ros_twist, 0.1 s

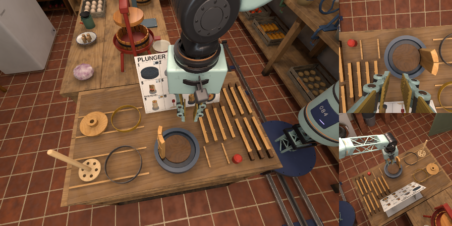R 910 39 1131, -4 0 -100, 98 -19 -3, 27. Camera 1009 291 1593, -6 -50 -86, -99 16 -2

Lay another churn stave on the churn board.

twist: {linear: {x: 0.222, y: 0.015, z: -0.025}, angular: {x: 0.00, y: -0.19, z: -0.10}}
gripper: {position: 0.032}
